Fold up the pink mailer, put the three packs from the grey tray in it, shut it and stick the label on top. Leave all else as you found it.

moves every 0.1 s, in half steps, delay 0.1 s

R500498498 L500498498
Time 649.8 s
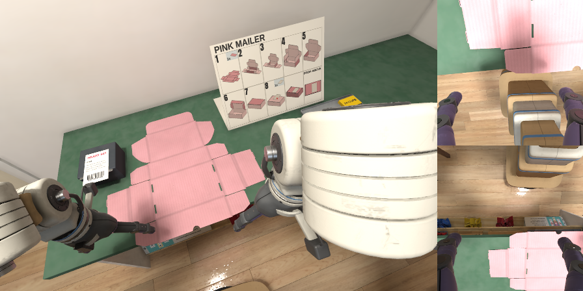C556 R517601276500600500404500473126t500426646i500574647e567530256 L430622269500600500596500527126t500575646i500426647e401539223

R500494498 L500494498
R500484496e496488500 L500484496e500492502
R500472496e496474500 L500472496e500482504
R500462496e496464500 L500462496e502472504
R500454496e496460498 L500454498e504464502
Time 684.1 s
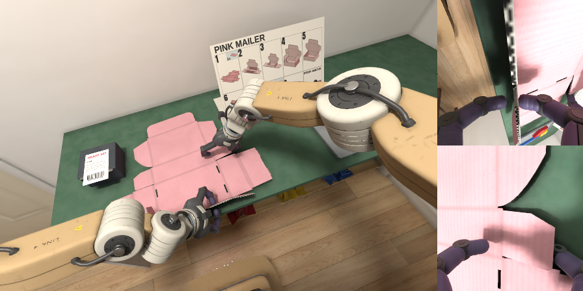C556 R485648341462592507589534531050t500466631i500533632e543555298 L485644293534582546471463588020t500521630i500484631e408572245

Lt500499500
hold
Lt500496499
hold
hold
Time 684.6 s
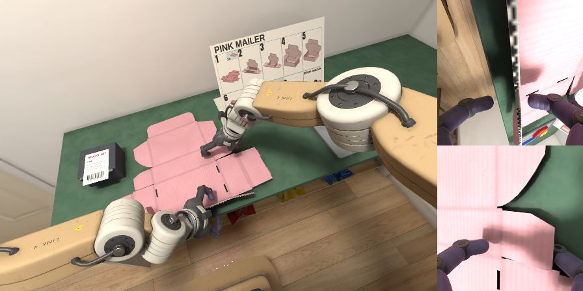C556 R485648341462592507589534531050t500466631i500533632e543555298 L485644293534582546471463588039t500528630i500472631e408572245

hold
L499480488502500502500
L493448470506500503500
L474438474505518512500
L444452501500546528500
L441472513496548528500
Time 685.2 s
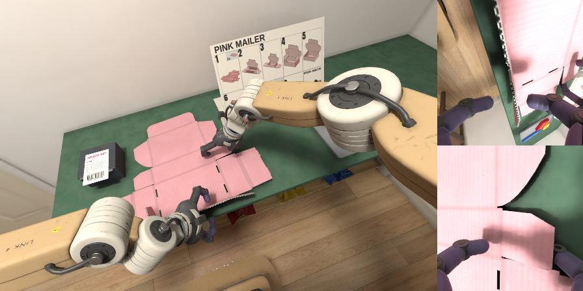C556 R485648341462592507589534531050t500466631i500533632e543555298 L481635289534582545482458589039t500528630i500472631e404569246

L467488509497526514500
L492494501498506504500
hold
hold
L463494515498532518500t500507504i500488510
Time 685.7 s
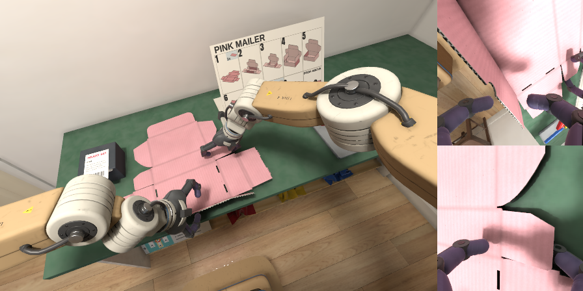C556 R485648341462592507589534531050t500466631i500533632e543555298 L475632291532586539502459591039t500528630i500472631e401560248

L427490534493564537500t500515513i500480515
L413486540492574541500t500528515i500469514
L415484538492572541500t500529511i500468507
L417484535493572541500t500523504
L417490533494574543500
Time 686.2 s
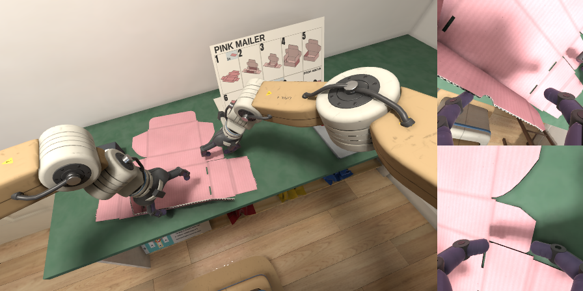C556 R484648341462592507589534531050t500466631i500532632e543555298 L454631300518597518564475573105t500558646i500437647e403546253

L424510531493568541500t500507500i500496500
L431530532495560537500i500498500
L454560524498538522500i500499500
L485576507i500502500
L498550498i500503500
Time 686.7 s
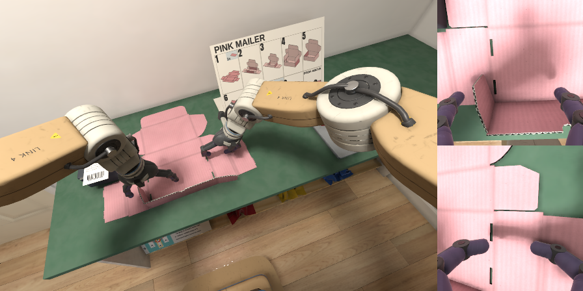C556 R485648341462592507589534531049t500466631i500532632e543555298 L437640308497600508594500533122t500568646i500429646e419542258

L501518494
L501502494
hold
R502492496 L500490496t500495500i500506500
R504472496 L502450498t500489500i500512500
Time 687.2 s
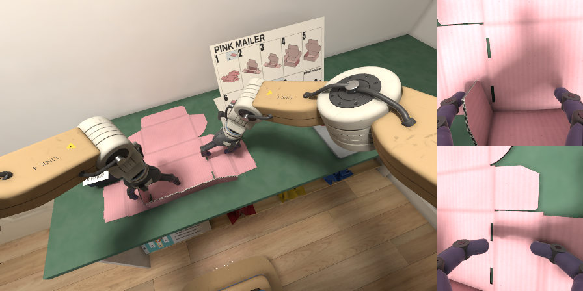C556 R485648341462592507589534531049t500466631i500532632e543555298 L437644308496599509594500533119t500568646i500433647e421547258

R510452499 L504410498500498500500i500512500
R528456504500502500500 L510398495497488494500t500492500i500512500
R549472508 L516414495495472488500t500495500i500512500
R557484511498502500500 L528446494492448479500t500495500i500512499
R557492511498502500500 L539482491489428471500t500494499i500512494
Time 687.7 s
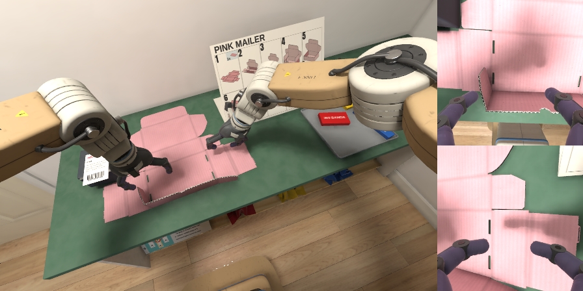C556 R492639343462592508589534530049t500466631i500532632e552548302 L440623308501600508588495547088t500555647i500451647e416535258

R535494505 L545502488487420467500t500493499i500512488
R510496499500500500500 L545506490489420465500t500492499i500513485
R500496496 L543506490489420465500t500492496i500511489
L545506488489418467500t500491493i500504495
L547506488489418467500t500491490i500503499
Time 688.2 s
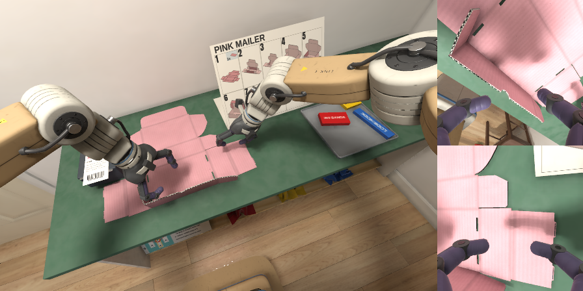C556 R498639345462592508589534529049t500466631i500532632e558547303 L454624307527596508527485595057t500543644i500470631e410543256

L551508492489422467500t500488488
L567516504492436473500t500490491
L578526515494456480500t500493499i500508497
L564542517497476488500t500506505i500501500
L535556513t500503500
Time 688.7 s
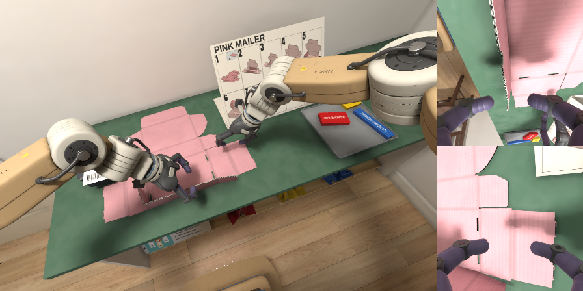C556 R498639344462592508589534529049t500466631i500532632e558547303 L472631309542589520466494594038t500530634i500475630e410559253

L513560507t500500496i500497501
L500554502t500496495
L498532498t500496498
Lt500499500i500505498
L498498496t500499500i500499500
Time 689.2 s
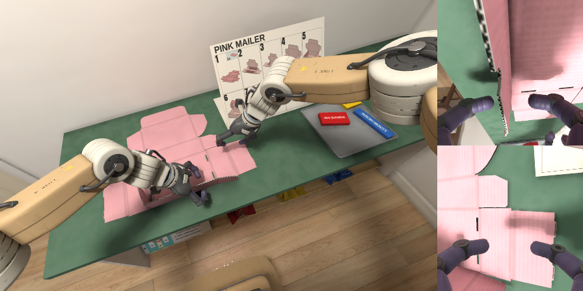C556 R498639344462592508589534529049t500466631i500532632e558547303 L474643310542588520466494594040t500529630i500473631e416564252

Li500499500
hold
hold
R500498496
hold
hold
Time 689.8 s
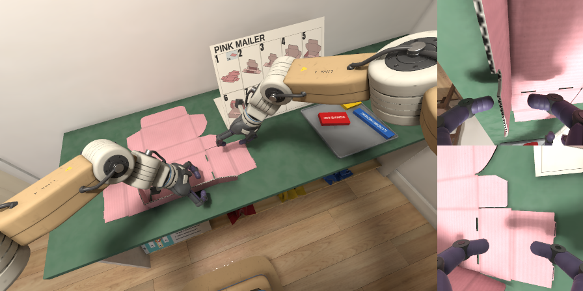C556 R498639344462592508589534529049t500466631i500532632e558547303 L474643310542588521466494594040t500529630i500473630e416564252

hold
Lt500494500i500505501
hold
Li500505500
Lt500497500i500505500
Li500506500
Lt500498500
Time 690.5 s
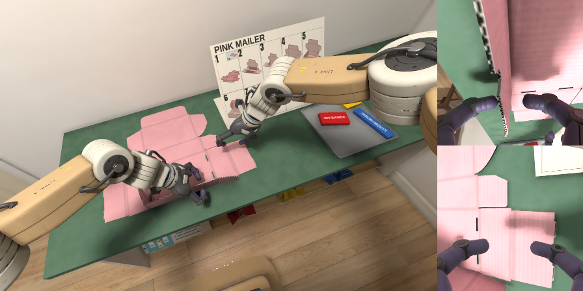C556 R498639344462592508589534529049t500466631i500532632e558547303 L474643310542588521466494594027t500523630i500479631e416564252

Lt500497500i500505500
Lt500496500i500506500
Lt500496500
Lt500496500i500506500
Lt500496500i500506500
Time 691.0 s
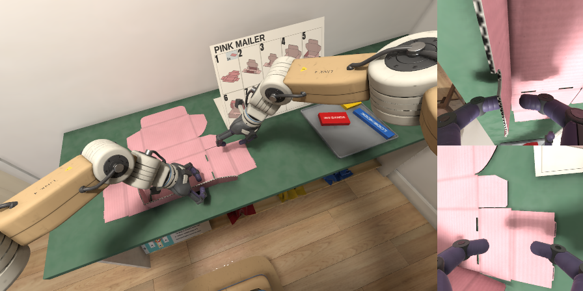C556 R498639345462592508589534529049t500466631i500532632e558547303 L474643310542588521466494594016t500518631i500486631e416564252

Lt500496499i500506499
Lt500496499i500506499
Lt500496499i500500499
Lt500496500
Lt500496501
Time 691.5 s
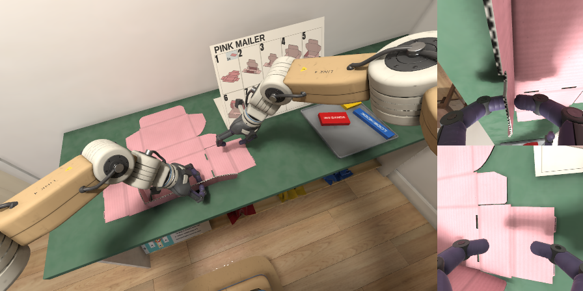C556 R498639345462592508589534529049t500466631i500532632e558547303 L474643310542588521466494594004t500512630i500492631e416564252

Lt500496500
Lt500496500
Lt500500499
Lt500495496i500510494
Lt500490492i500519487
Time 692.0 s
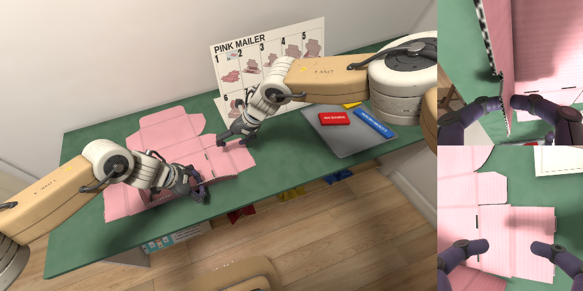C556 R498639344462592508589534529049t500466631i500532632e558547303 L474643310542588521466494594001t500508630i500490631e416564252

Lt500485489i500524482
Li500522484
Li500522484
hold
hold
Lt500485489
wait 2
L514496475502500502500
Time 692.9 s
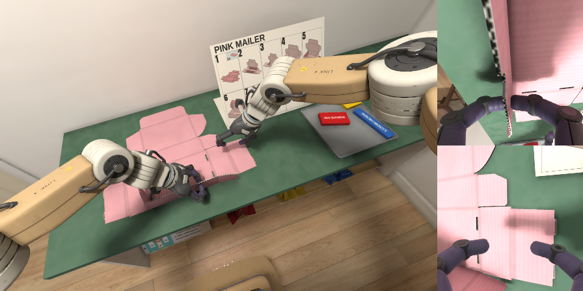C556 R498639345462592508589534529049t500466631i500532632e558547303 L474643310542588521467494594000t500507629i500492629e416564252

L530496455506502501500
R500496496 L534496449506502501500
L534498449506502501500
L534498453504502502500e497510494
L532496457504502502500e502506498
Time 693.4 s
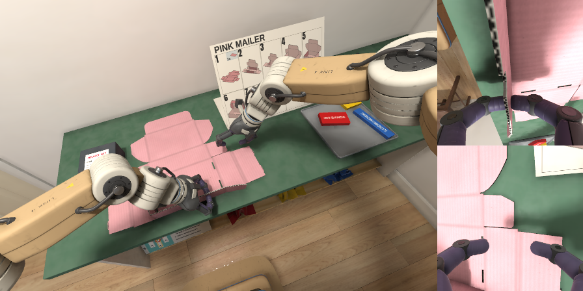C556 R498639345462592508589534529049t500466631i500532632e558547303 L481643300541588524468489594000t500507629i500492630e412568249

L520496472
hold
hold
hold
hold
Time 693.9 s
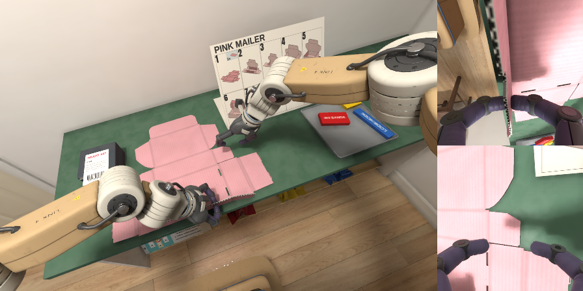C556 R498639345462592508589534529049t500466631i500532632e558547303 L485643295540588526469487594000t500507629i500492630e412569249

hold
hold
L500498498
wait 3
R496520496500498500500
R490542495500496500500 L498494498
R492542497502496500500 L498480496
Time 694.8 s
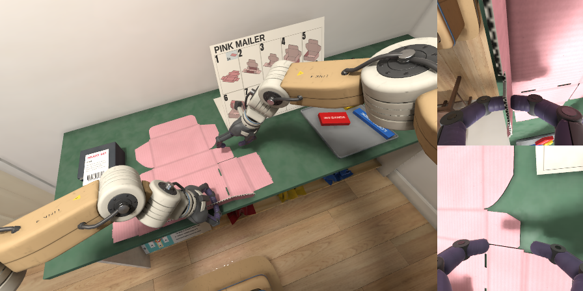C556 R497643345462592507589535530049t500466631i500532632e556549302 L485643295540588526469487594000t500507629i500492630e412569249

R496532496 L498464496
R500518496 L500458496
R502504496 L500462496
L500474498500502500500
hold
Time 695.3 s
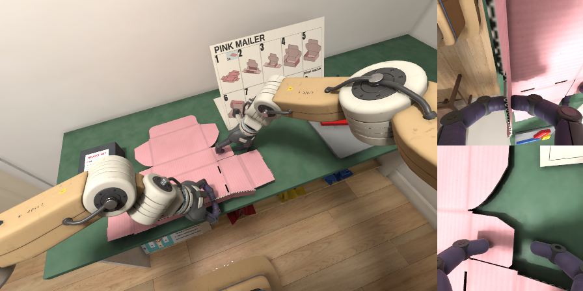C556 R496649345462592507588534532049t500466631i500532632e552555300 L485634295540588526469487594000t500507629i500492630e410566250

hold
hold
R481494488500500502500
R460494481498500504500 L500500496
R452496478 L498514498
R454498478498500502500 L498530500
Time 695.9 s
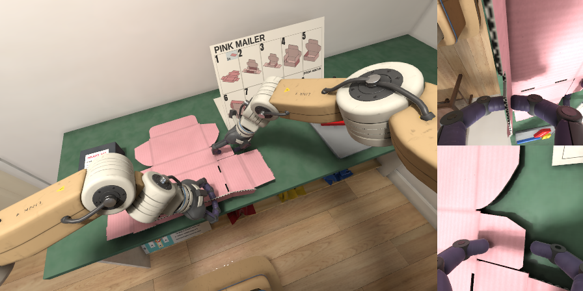C556 R491649343460591506588536532049t500466631i500532632e547556299 L485635295540588525469487594000t500507629i500492630e410566250

R473496484 L500536500
R491494493502500498500 L500534498
R500494496504500496500 L502520496
R502494496
hold
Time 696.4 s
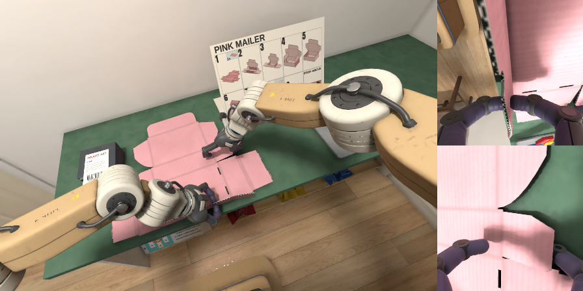C556 R485649341461592507588535532050t500466631i500533632e544556298 L485643295540588525469487594000t500507629i500492630e412569249

hold
hold
R502496496500500498500
L500492498t500489491i500518488
L500464498t500496498i500507497
L500438496t500501500i500499500
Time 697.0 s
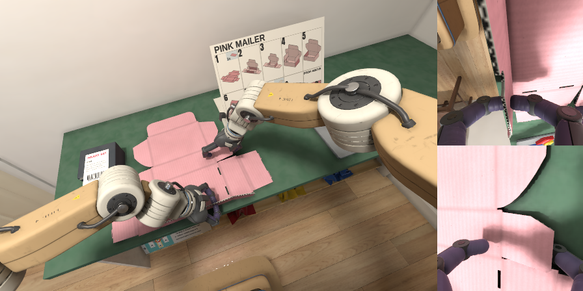C556 R486649341462592507588534532050t500466631i500533632e544556298 L485643295540588526469487594000t500507629i500492630e412569249

L493450489500498500500t500503500i500497500
L486470481502498502500t500505500i500495500
L476454482502506504500t500518501i500483500
L461432489503516510500t500520501i500480500
L433448512506542522500t500515501i500485500
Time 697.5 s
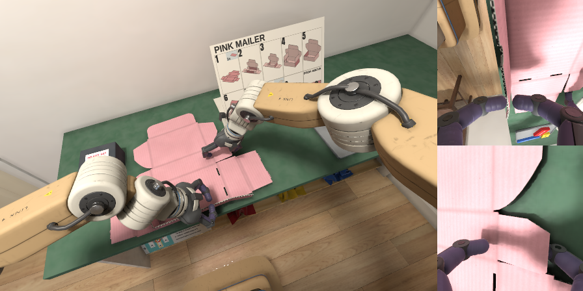C556 R486649341462592507588534532050t500466631i500532632e543556298 L482630292539588527470485594011t500514630i500486630e407563250

L409474536509566533500i500493500
Ri500501500 L398486545509574537500i500499500
L395488543509576539500
L395486541511576539500t500499499
L403486539511572537500
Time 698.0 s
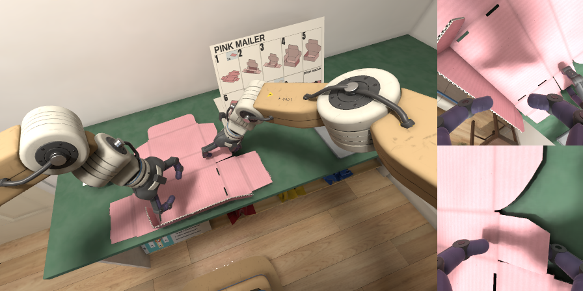C556 R485649341462592507588534532050t500466631i500533632e543556298 L457623301525596516531477592040t500529631i500472630e403546253

L440490521506544524500
hold
Ri500499500
hold
hold
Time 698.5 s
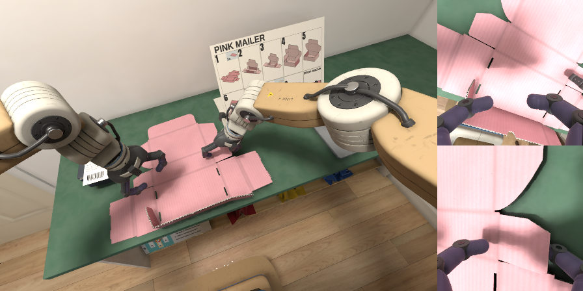C556 R485649341462592507588534532050t500466631i500533632e544555298 L444621307513598514564481575039t500528630i500472630e405539255

hold
hold
L502498496
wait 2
L492518495499530514500t500505501i500494503
L483540493498560526500t500509508i500486515
L483552493499568530500t500524516i500471516
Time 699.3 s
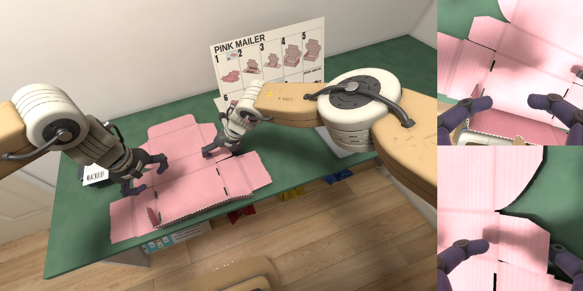C556 R485649341462592507588534532050t500466631i500533632e544555298 L442625306508599512576487564044t500530631i500470632e407539255

L487558493498558526500t500531514i500469512
L490570495500536518500t500527508i500478504
L496572496t500517501i500486500
L498544496t500508499
L500514496502500500500
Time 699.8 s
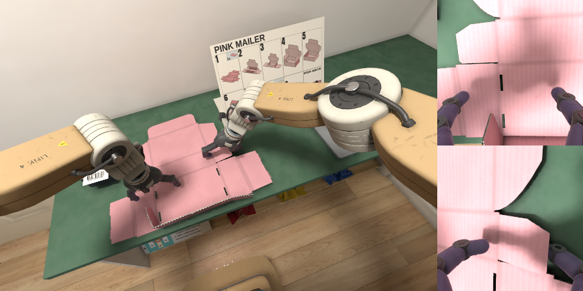C556 R485649341462592507588534532050t500466631i500533632e544555298 L439643306496599509594501534115t500566647i500435647e418546258

R502494496 Li500499500
L500496496
hold
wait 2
L498494498
Ri500500499
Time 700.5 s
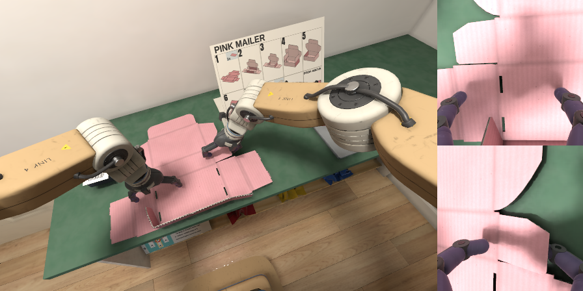C556 R485649341462592507588534532050t500466631i500533632e544555298 L439643306496599510594501533119t500568646i500433647e418548258

hold
hold
L498512496
L494528497
L494534495
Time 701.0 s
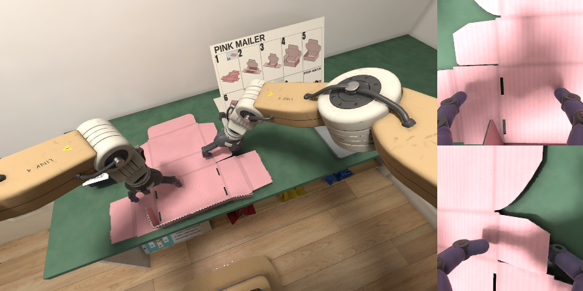C556 R485649341462592507588534532050t500466631i500533631e544555298 L439645306496599510594501534119t500568646i500433647e419548258

R500494496502502500500 L494528495
R495476494506502495500i500500501 L495516494
R489458493509502493500
R473456488508502499500 Lt500498501
R458464484503502508500
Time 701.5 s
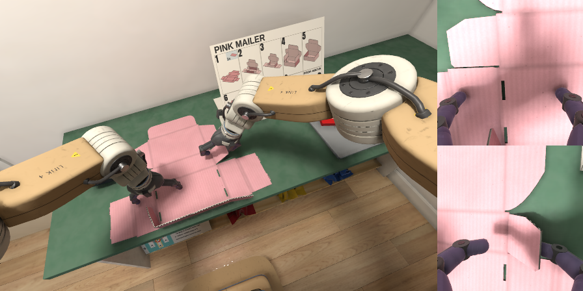C556 R484643340464593512590531532051t500466631i500534632e545552299 L438649306495599510594501534121t500569645i500432646e420552257

R446476479505502506500i500498499
R440488477508504501500
R442502477510504499500i500498499 Lt500497501i500501501
R446516477510502499500 Li500502501
R454530478512502501500
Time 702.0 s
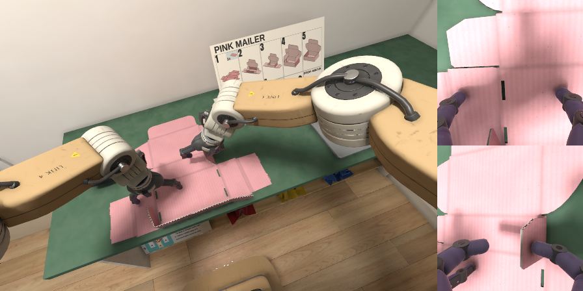C556 R469641335462591518590531531051t500466631i500533632e538550297 L438649306496599510594501534121t500569646i500432646e420552257

R462536483510504501500i500498500 Lt500496501
R479524490506502499500
R494508495
hold
Lt500495502
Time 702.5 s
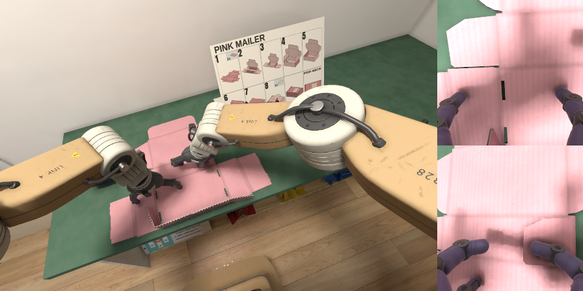C556 R462647333463590524590529532049t500466631i500531631e530556292 L438649306496599510594501534121t500569645i500432646e420552257

Li500503501
hold
Ri500501501
R502498500 Lt500494502
Li500503502
Ri500502500
Lt500494502i500504502
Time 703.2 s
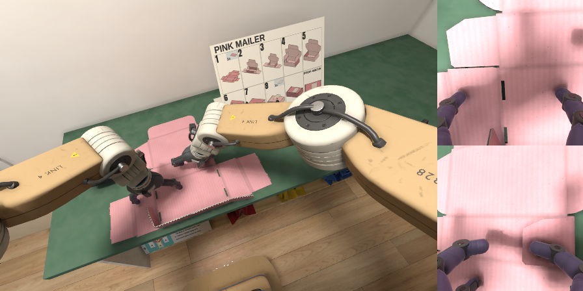C556 R463647333463590524590529532049t500466631i500532632e530556292 L438649306496599511594500534121t500569646i500432646e420552257

Lt500494502
R513486487500500498500t500497507i500515516
R535462469500500496500t500482514i500528516 Lt500493501
R562448454501500492500t500478513i500528513
R586446448503500488500i500521504 Li500505501
R604444445505500486500i500504500 Lt500493502
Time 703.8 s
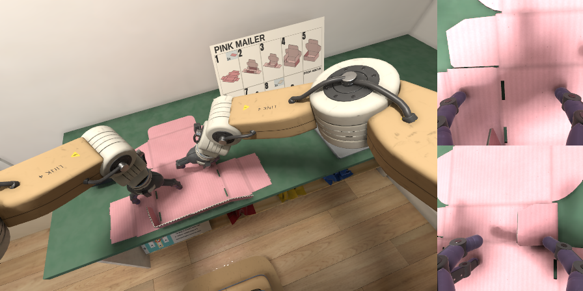C556 R470641327466591525591526532089t500451644i500557647e540549298 L438649306496599510594500534121t500569646i500431647e420552257

R610450444509500483500i500496499
R611452442511500483500t500498500i500493499 Li500506502
R611456442508502481500t500498500i500496499 Lt500492502
R611468440509502483500
R609488436507500487500
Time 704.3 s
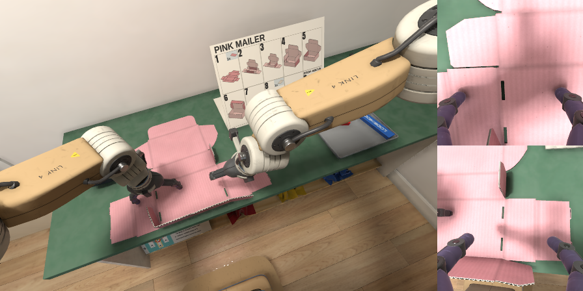C556 R500627312478592533594511533099t500442646i500558647e560536304 L438649306496599511594500534121t500569646i500431646e420552257

R595520442503500490500 Li500507503
R570556456
R540576476 Li500508503
R510578499 Lt500492503
R490556525
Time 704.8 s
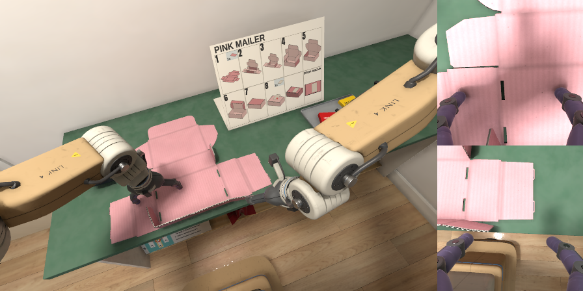C556 R522636300483592536594504533099t500442646i500558647e569543303 L438649306496599511594500534121t500568646i500431647e420552257

R478522548 Li500508502
R467496555 Li500508502
R454488552 L495514494t500494502i500506502
R443488535 Lt500494501i500509502
R435490516 Lt500491502i500514503
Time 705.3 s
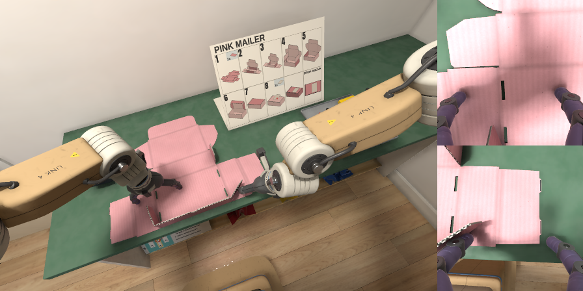C556 R516643311484592536594503533099t500442646i500558647e569548303 L438649306496599511594500534121t500569646i500432646e420552257

R433492496
R444496481e441502495 Lt500491502i500513503
R455500468t500498500 Lt500492502i500510503
R468502459 Lt500493501i500508502
R479502464 Lt500494501i500507502
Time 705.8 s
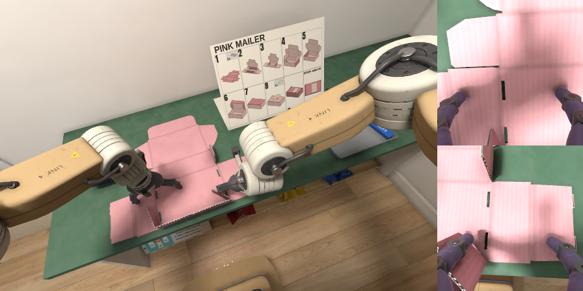C556 R500643310484592536594504533098t500443646i500558647e554548302 L438649306496599510594500534121t500569646i500432646e420552257

R490500481 Lt500495501i500506502
Lt500496501i500505501
Li500504501
Lt500497501
R504484500506500501500t500512500i500489500 Li500503501
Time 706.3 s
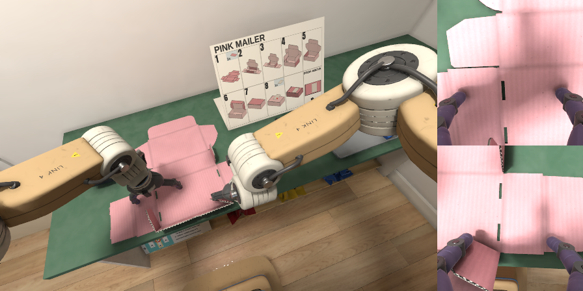C556 R498643306484592536594504533100t500441646i500558647e550549301 L438649306496599510594500534121t500569645i500432646e420552257

R514458501517500507500
R516434495517504509500t500511500i500489500 Lt500497501
R508420481505508508500t500505500i500489493e488438503 Li500502501
R489432469489522513500i500488489e478432498 Lt500498501
R465464463472544523500t500503497i500487485
